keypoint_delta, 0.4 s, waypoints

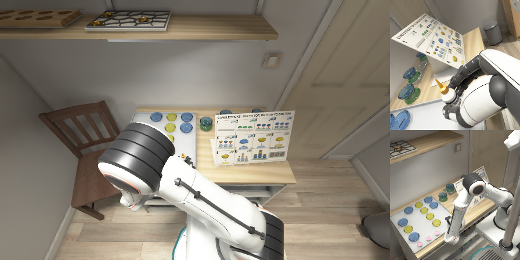R -59 728 397, 15 43 89, 98 6 -19, 27, tips 22 38 177, 33 86 178, 9 88 178, -14 59 83, -30 58 75. Base. Head 0 50. Camera 828, 0 77 64, 100 0 0

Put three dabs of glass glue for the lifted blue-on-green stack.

R499528493517507495487501501t500507498i499496499m500497499r500500500l500500499 B500500500 E499500
